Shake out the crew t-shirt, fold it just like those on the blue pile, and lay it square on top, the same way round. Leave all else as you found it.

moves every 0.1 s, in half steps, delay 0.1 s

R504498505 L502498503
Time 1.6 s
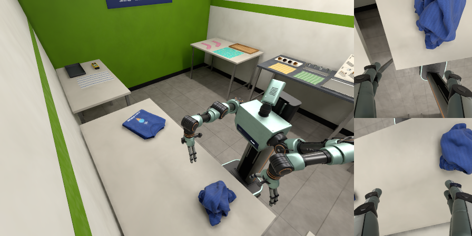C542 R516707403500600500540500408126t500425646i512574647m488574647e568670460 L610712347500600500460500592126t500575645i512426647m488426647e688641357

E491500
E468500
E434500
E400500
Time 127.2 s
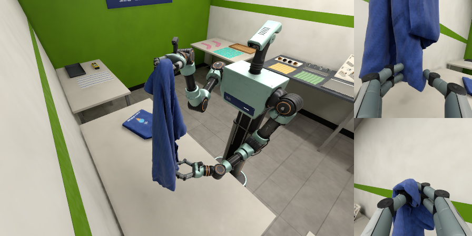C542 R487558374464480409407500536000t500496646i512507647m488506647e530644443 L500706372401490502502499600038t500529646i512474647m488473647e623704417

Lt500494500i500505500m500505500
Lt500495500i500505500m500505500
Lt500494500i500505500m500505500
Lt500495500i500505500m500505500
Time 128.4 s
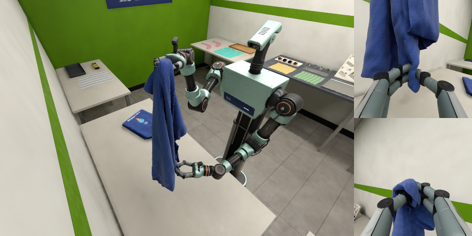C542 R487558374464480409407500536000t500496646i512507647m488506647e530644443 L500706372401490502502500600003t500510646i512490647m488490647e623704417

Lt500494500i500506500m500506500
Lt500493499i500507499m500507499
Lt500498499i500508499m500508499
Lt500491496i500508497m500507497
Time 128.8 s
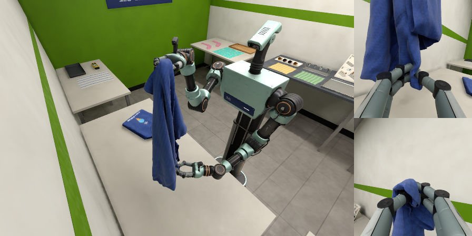C542 R487558374464480409407500536000t500496646i512507647m488506647e530644443 L500706372401490502502500600000t500509648i512492649m488492648e623704417

Lt500479489i500517492m500516492
Lt500468481i500524487m500523487
Lt500465478i500526485m500526485
Li500526485
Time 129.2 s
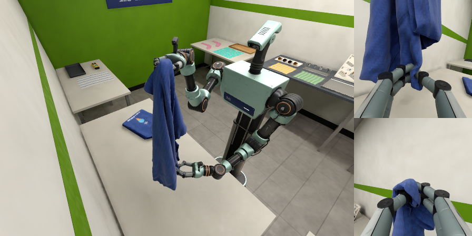C542 R487558374464480409407500536000t500496646i512507647m488506647e530644443 L500706372401490502502499600000t500508647i512494648m488494648e623704417

Lt500467478
hold
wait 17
R490496520 L511490488
R478494536501500498500 L522484474500498500500
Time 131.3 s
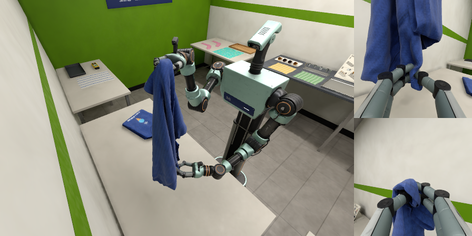C542 R487558374465480409407500536000t500496646i512507647m488506647e529644444 L500706372401490502502499600000t500507647i512494648m488494648e623704416

R470496547503500500500 L529478464500498497500
R468498549503500500500 L529476464500496497500
R466502552503502500500 L532472461
R466502552503502500500 L533472460500496500500
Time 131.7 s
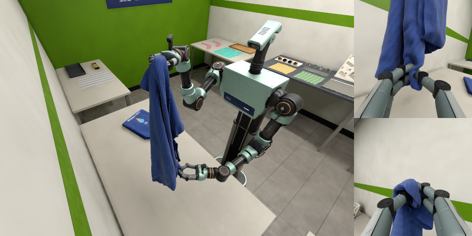C542 R481558383464482408407500536000t500496646i512507647m488506647e520644451 L505702365400491500500499600000t500507647i512494648m488494648e629705411

R465506554504502498500 L534468455
R464508555 L535464454501496498500
R462514557503502500500 L536460452500496497500
R462518557503502500500 L535458454
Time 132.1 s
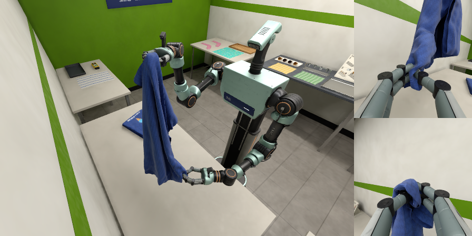C542 R473560393463485408407500537000t500496646i512507647m488506647e511646460 L512696355400492498498499600000t500507647i512494648m488494648e635705402

R461522558504502498500 L536452452500498500500
R461526558 L537446450500496500500
R461530558501500498500 L536444452
R463536560501500498500 L536440452498496499500
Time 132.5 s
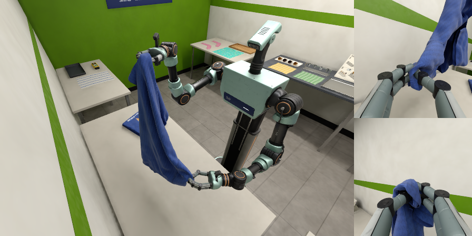C542 R466565403462487408408500538000t500496646i512507647m488506647e504648470 L518688346400493496496499600000t500507647i512494648m488494648e641703394

R464538558504502498500 L533436452500496497500
R465544556 L533432452
R468546553503502500500 L531428456500496500500
R469550552503502500500 L530424457500496500500
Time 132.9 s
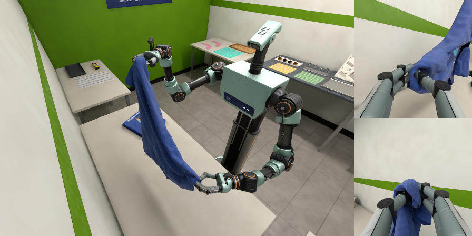C542 R458573415461489409408501539000t500496646i512507647m488506647e499654486 L524675336400495494494500600000t500507647i512494648m488494648e648698380

R472550547503500500500 L528424463501496498500
R475554544504500498500 L525420466
R476556542 L521418468498496499500
R481554538503502500500 L519420472498496499500
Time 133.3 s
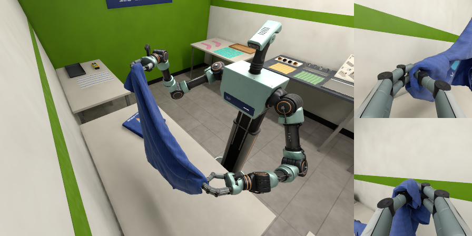C542 R451586425460492409408500540000t500496646i512507647m488506647e498661508 L530658327400496492492499600000t500507647i512494648m488494648e655687364

R482556534503502500500 L516420475500496500500
R484554531504502498500 L516422479500496500500
R487550528 L512424484
R489550524504502498500 L509424484501496498500
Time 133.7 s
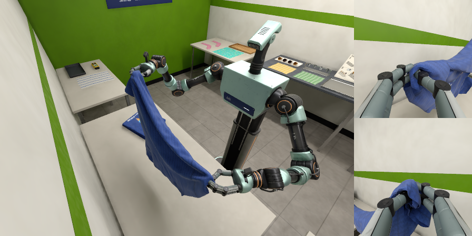C542 R447597432459495409409500541000t500496646i512507647m488506647e501665522 L533642321401497489489500599000t500507647i512494648m488494648e657677355

R492548521 L507428488501496498500
R493546520503500500500 L507430490
R494544518503500500500 L505432494498498499500
R496540515504502498500 L504432495498496499500
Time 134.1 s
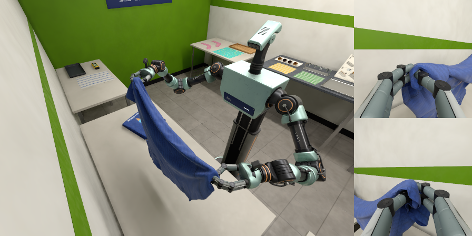C542 R445607436459497409409500541000t500496646i512507647m488506647e504667532 L534628318401498488488500599000t500507647i512494648m488494648e654671350

R498538513504502498500 L502436497
R499534512 L502442497501496498500
R500520507 L503464500
R502506504
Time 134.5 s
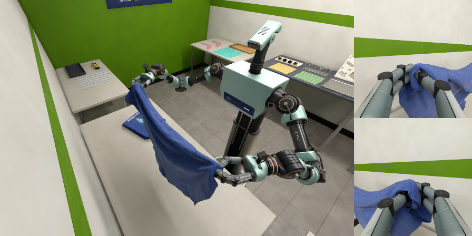C542 R444615438458499409409500542000t500496646i512507647m488506647e507668538 L534616317401500485485500599000t500507647i512494648m488494648e648668347

hold
hold
hold
hold
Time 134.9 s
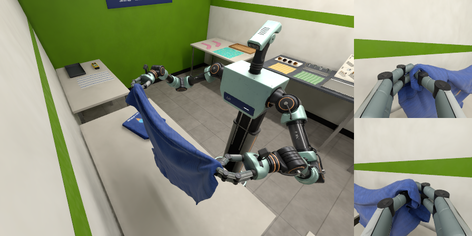C542 R444616438458499409409500542000t500496646i512507647m488506647e507668538 L534616317401500485485500599000t500507647i512494648m488494648e648668347

hold
hold
hold
hold
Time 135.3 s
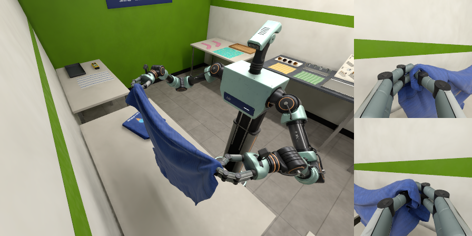C542 R444616438458499409409500542000t500496646i512507647m488506647e507668538 L534616317401500485485500599000t500507647i512494648m488494648e648668347

hold
hold
hold
hold
hold
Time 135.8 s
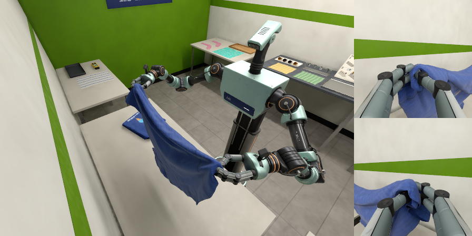C542 R444616438458499409409500542000t500496646i512507647m488506647e507668538 L534616317401500485485500599000t500507647i512494648m488494648e648668347

hold
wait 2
R506522505503498500500 L502480504499504502500
R510546507504494498500 L500462507499508502500
R511562508504492498500 L499448512500508503500
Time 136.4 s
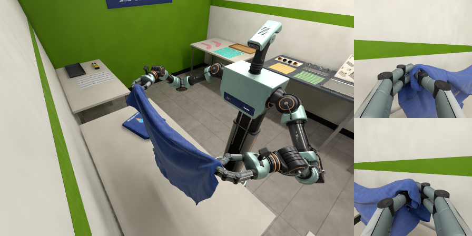C542 R444620438459501409409500541000t500496646i512507647m488506647e508668541 L533612318401499488488500599000t500507647i512494648m488494648e646667346

R512564507503492500500 L496448515500508503500
R514566505504494501500 L495446516499508504500
R517570500506494499500 L495444516499508504500
R521572498504492498500 L491440518500508503500
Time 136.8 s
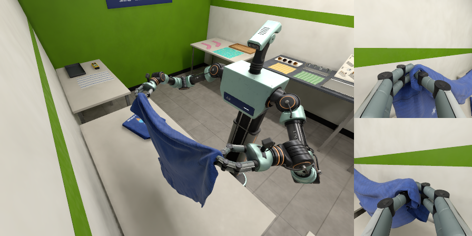C542 R447634439464504407407499536000t500496646i512507647m488506647e513671546 L532602321400497493493500600000t500507647i512494648m488494648e638664344

R524572495504492498500 L489440522500508503500
R523574492504492498500 L486438525500508503500
R524576491506492499500 L486438529499508504500
R530578487506492499500 L482436534499508504500
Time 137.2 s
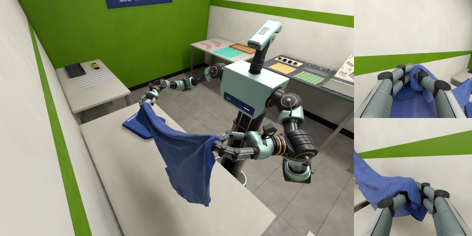C542 R451648437468506405405500532000t500496646i512507647m488506647e517675547 L529591325400496498498500600000t500507647i512494648m488494648e629661344

R532574484504492501500 L479438534500508503500
R536574479504492498500 L478438539500508503500
R535572476504492498500 L476440542500508503500
R538572473504492498500 L474442545500508503500
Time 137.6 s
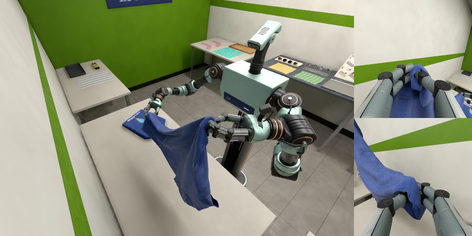C542 R458666432474510404403499526000t500496646i512507647m488506647e526685542 L524577333400493505505500600000t500507647i512494648m488494648e610654346

R540568470506492499500 L471444546500510503500
R541564468506492499500 L471448548499510504500
R544562465506492499500 L469450552499508504500
R544558465506492499500 L468454553500508503500
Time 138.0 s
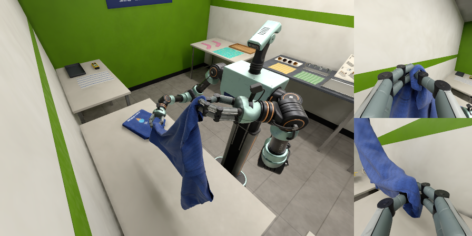C542 R466680425480513403402499520000t500496646i512507647m488506647e535694534 L517567343401491512512500599000t500507647i512494648m488494648e597647351

R544554465506492499500 L466456555500508503500
R543552462504492498500 L468460556500508503500
R543546462504492498500 L469466554500508503500
R543542462504492498500 L469470554500508503500
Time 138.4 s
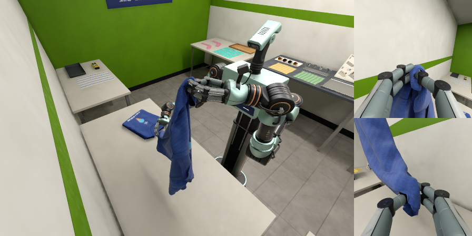C542 R473690418484516402401500516000t500496646i512507647m488506647e541699526 L510560353402490517517500599000t500507647i512494648m488494648e588642356

R542538464506492499500 L470474553499508504500
R542536464506492499500 L470478553499508504500
R538532466506492499500 L472480551500508503500
R539530464504492498500 L472482551500508503500
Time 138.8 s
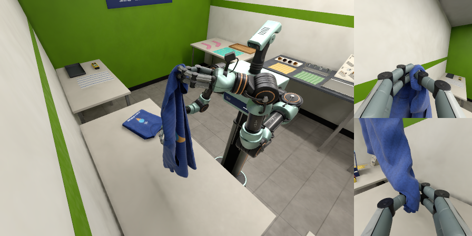C542 R482699409490520402400500510000t500496646i512507647m488506647e550704515 L503555365403488523523501597000t500507647i512494648m488494648e578638366

R536524469503492500500 L475486546500508503500
R524514481 L486492529500506503500
L499496512
L503498502
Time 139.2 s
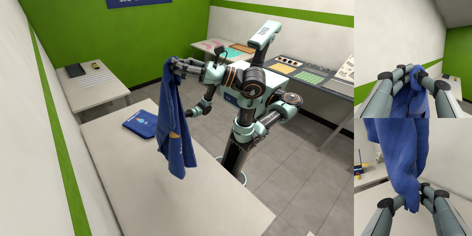C542 R487703405494521402400500506000t500496646i512507647m488506647e554705509 L499553371405486527527501596000t500507647i512494648m488494647e575637370

hold
hold
hold
hold
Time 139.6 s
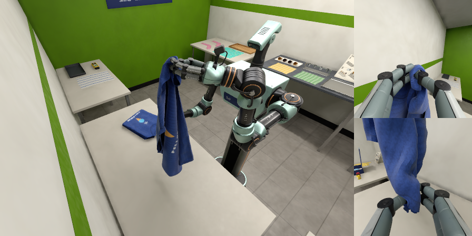C542 R487703405494521402400500506000t500496646i512507647m488506647e553705510 L499553371405486527527501596000t500507647i512494648m488494647e575637370

hold
hold
Rt500528481i500477487m500479488
Rt500504495i500499497m500500498
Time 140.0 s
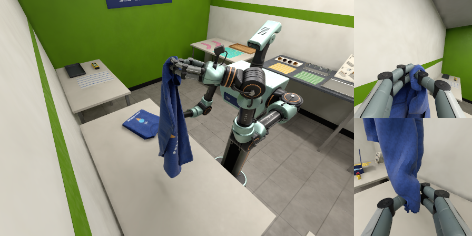C542 R487703405494521402400500506000t500496646i512507647m488506647e553705510 L499553371405486527527501596000t500507647i512494648m488494647e575637370

Rt500468501i500530501m500530502
R502500501t500454500i500539501m500545500
Rt500455500i500538500m500544499
Rt500472498i500527498m500527498
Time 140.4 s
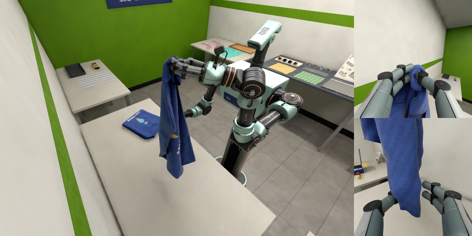C542 R487703405494521402400500506053t500464648i512534649m488535649e553705510 L499553371405486527527501596000t500507647i512494648m488494647e575637370

Ri500514498
Rm500503500
Rt500499500m500501500
hold
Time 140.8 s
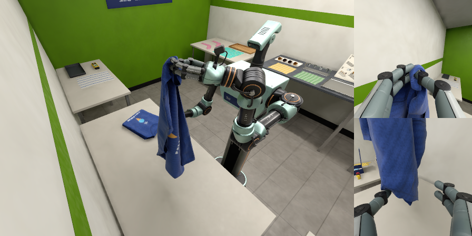C542 R487703405494521402400500506090t500446646i512553647m488553647e553705510 L499553371405486527527501596000t500507647i512494648m488494647e575637370

hold
hold
hold
hold
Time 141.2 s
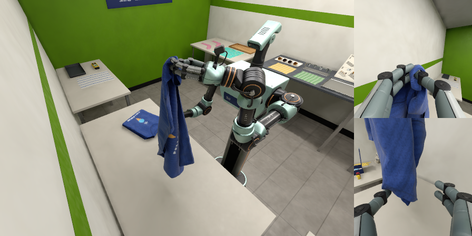C542 R487703405494521402400500506090t500446646i512553647m488553647e553705510 L499553371405486527527501596000t500507647i512494648m488494647e575637370

hold
hold
hold
hold
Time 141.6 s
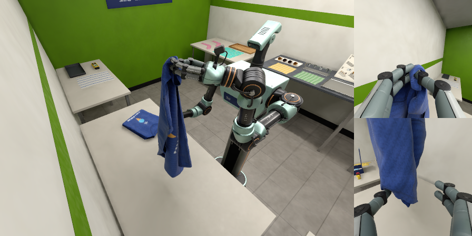C542 R487703405494521402400500506090t500446646i512553647m488553647e553705510 L499553371405486527527501596000t500507647i512494648m488494648e575637370

hold
hold
hold
hold
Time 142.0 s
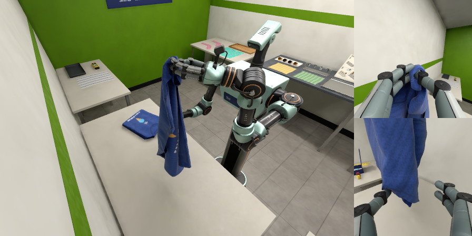C542 R487703405494521402400500506090t500446646i512553647m488553647e553705510 L499553371405486527527501596000t500507647i512494648m488494648e575637370

hold
hold
R508494509497502500500
R524486525492504501500
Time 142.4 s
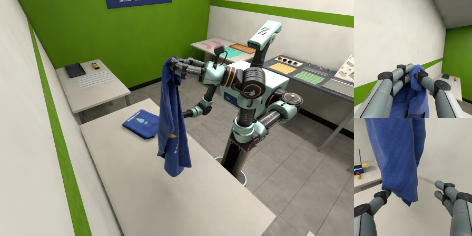C542 R487703405493520402400500507090t500446646i512553647m488553647e554705510 L499554371405486527527501596000t500507647i512494648m488494648e575637370

R539478542489504502500
R547474548486506502500
R547474548484506501500
R545476546484506501500
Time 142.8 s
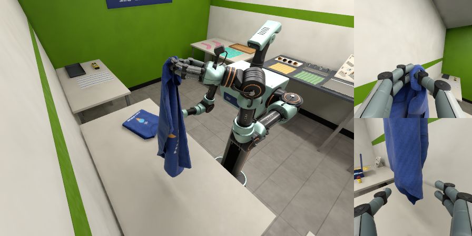C542 R495698414489512401401500511090t500446646i512553647m488553647e563705521 L499553371405486527527501596000t500507647i512494648m488494647e575637370

R542476547484506501500
R542476547485506504500
R538480539486504502500
R523486522492502501500
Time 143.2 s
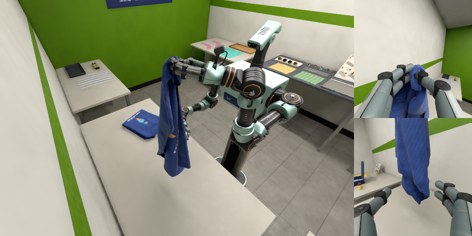C542 R503694423485502401401500515090t500446646i512553647m488553647e571703533 L499553371405486527527501596000t500507647i512494648m488494647e575637370

hold
hold
hold
hold
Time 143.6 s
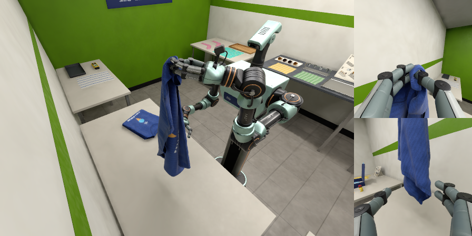C542 R504693424485500401401500515090t500446646i512553647m488553647e572703534 L499554371405486527527501596000t500507647i512494648m488494647e575637370

hold
R504498501
hold
hold
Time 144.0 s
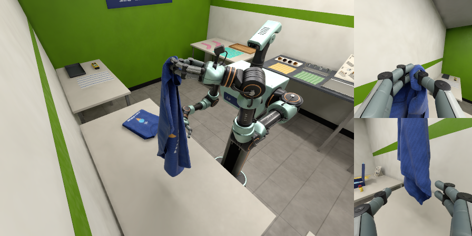C542 R504693424485500401401500515090t500446646i512553647m488553647e572703534 L499553371405486527527501596000t500507647i512494648m488494647e575637370

hold
hold
hold
hold
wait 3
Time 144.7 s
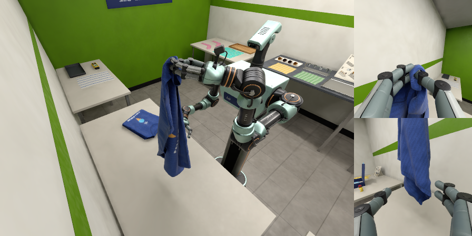C542 R504693424485500401401500515090t500446646i512553647m488553647e572703534 L499553371405486527527501596000t500507647i512494648m488494647e575637370

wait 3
L502500504510496497500
R502496504497500500500 L501504506519492492500
L499506504523490490500
R501496506497502500500 L499506504523488490500
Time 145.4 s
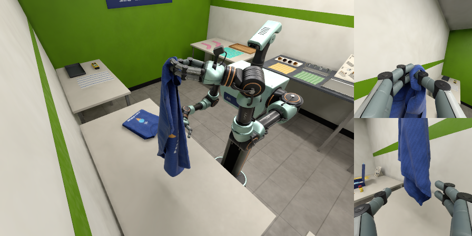C542 R504693424485499401401500515090t500446646i512553647m488553647e572703535 L498555371403488521522490597000t500507647i512494648m488494648e574637372

L498506506524488488500
R502496504497502500500 L498506503524490488500
R502496504 L498504503523490490500
R502496504497500500500 L499504504523490490500
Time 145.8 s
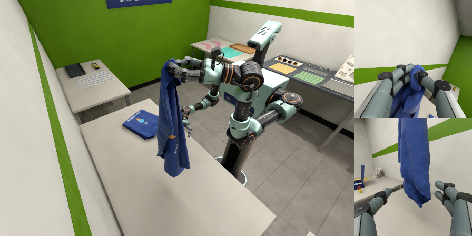C542 R504692424484498401401500516090t500446646i512553647m488553647e573703535 L497556371401493513515474596000t500507647i512494648m488494648e572637375

R502494501497500500500 L498504506524488488500
R500496503 L499504504521488488500
R502496504497502500500 L499506504521490488500
R502496504496502502500 L499506504524490488500
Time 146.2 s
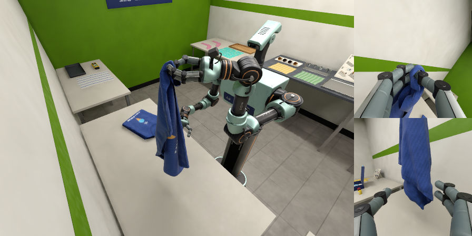C542 R504692425483496401401500517090t500446646i512553647m488553647e573702536 L496558372400501504503457590000t500507646i512494648m488494648e569635380

R503494502 L498506503524490488500
L498504503523488490500
R502496504497500500500 L498506503523488490500
R502496504 L499506504523490490500
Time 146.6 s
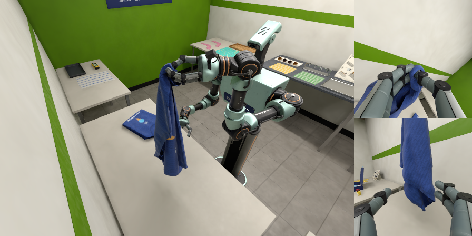C542 R504691425483494402401500517090t500446646i512553647m488553647e573702536 L495560372400509497493443582000t500507646i512494648m488494648e567632383

R502494504497502500500 L499504504524490488500
L499504502522490487500
R502494501497500500500 L499504502521490488500
R500496503497500500500 L499506504523488490500
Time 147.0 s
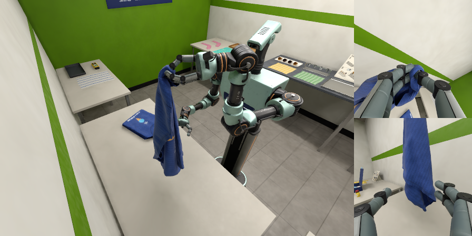C542 R504690426482493402402500518090t500446646i512553647m488553647e573702536 L494561372402517493483433572000t500507646i512494648m488494648e566629385

R500496503497500500500 L499504504523488490500
R502496504497502500500 L498504503523488490500
R502494504 L498504503523490490500
R503494502497502500500 L499506504523490490500
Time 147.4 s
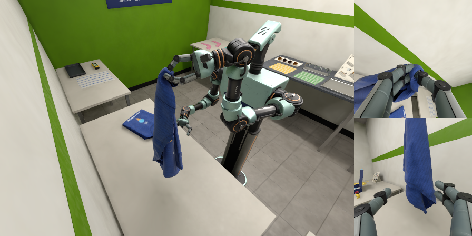C542 R503690426482491402402500518090t500446646i512553647m488553647e573702537 L493563373404526488472424559000t500507646i512494648m488494648e565625387

R503496502 L499506502524490488500
R503496502496500502500 L499504502524490488500
R502496504 L499504502523490490500
R500496503497500500500 L499504502523488490500
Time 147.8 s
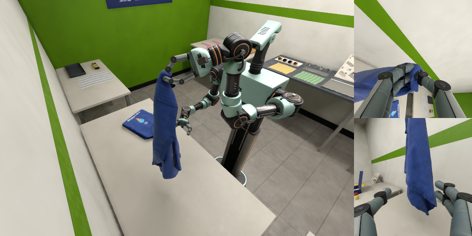C542 R503689427481488402402500519090t500446646i512553647m488553647e573702537 L491565373408537487461418541000t500507646i512494648m488494648e565620389

R500494503497502500500 L499506502523490490500
R503494502 L499504502523490490500
L499504502523490490500
R503496502497500500500 L499504502521490488500
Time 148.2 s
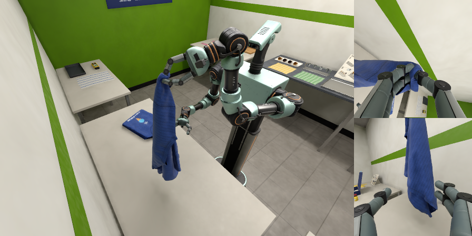C542 R503689427480487403402500520090t500446646i512553647m488553647e574702537 L490567374412546487452416524000t500507646i512494648m488494648e565615389

L502502501513494492500
hold
hold
hold
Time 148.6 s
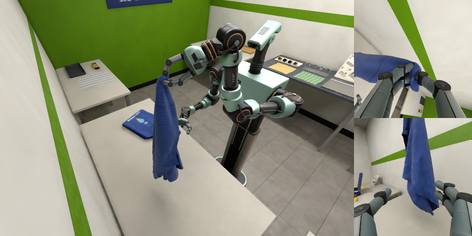C542 R503688428480486403402500520090t500446646i512553647m488553647e574702538 L490568374415550487448416518000t500507646i512494648m488494648e566613389

hold
L506498499
hold
L506498499
